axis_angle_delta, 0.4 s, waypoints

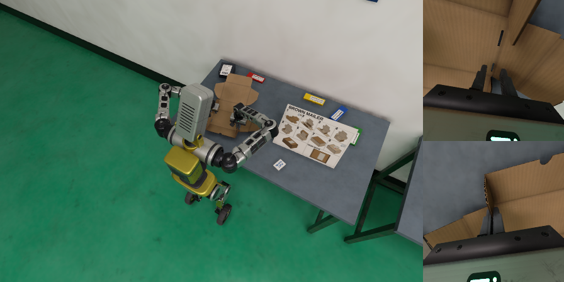R 426 -67 56, -6 -1 -100, -20 98 0, 2. L 465 168 49, 25 5 -97, -19 98 0, 30. Base. Camera -351 -491 1459, 37 33 -87, 54 -84 -9

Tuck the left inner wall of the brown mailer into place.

right position: 0.0 0.0 0.0; rotation: -0.73 0.43 -0.54 0.2; gripper: 0.0
left position: 0.5 0.7 0.6; rotation: -0.14 0.99 0.00 2.9
base: 0.0 0.0 0.0
